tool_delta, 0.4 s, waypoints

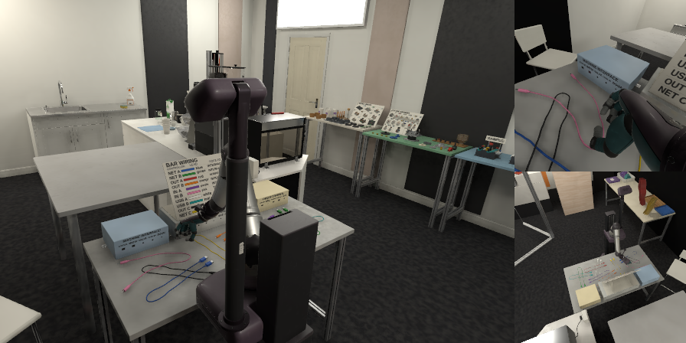R -302 815 1274, -22 88 -41, -88 0 48, 13, tips 17 27 107, 17 66 108, 7 43 74, -10 40 66, -21 40 59. Base. Camera 901, 1 34 94, 100 -4 0

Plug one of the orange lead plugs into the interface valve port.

R360472435496500508499t500500500i500500500m500500500r500500500l500500500 B500500500
